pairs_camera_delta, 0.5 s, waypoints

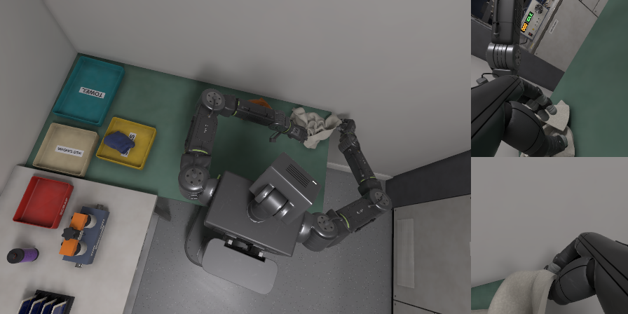R 522 -176 1342, -31 -36 88, 83 -55 7, 0, tips 12 30 105, 17 43 106, 4 41 107, -10 38 102, -23 40 92. L 286 -84 1260, 18 13 98, -92 -33 21, 28, tips 12 -19 104, 18 -59 105, 3 -60 105, -11 -60 102, -24 -62 91. Base. Camera 1213, 11 -30 -95

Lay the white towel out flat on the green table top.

R: position x=+18 y=+33 z=-41 rotation rx=-9.0 ry=+2.2 rz=-30.6 thumb thumb_x=+4 thumb_y=+30 thumb_z=-14 index index_x=+0 index_y=-16 index_z=-8 middle middle_x=+0 middle_y=-10 middle_z=-5 ring ring_x=+0 ring_y=+0 ring_z=+0 | L: position x=+0 y=+0 z=+0 grip=-1 thumb thumb_x=+0 thumb_y=+0 thumb_z=+0 index index_x=+0 index_y=+1 index_z=+0 little little_x=+0 little_y=+0 little_z=+0 | base forward=+0 left=+0 turn_left=+0.0
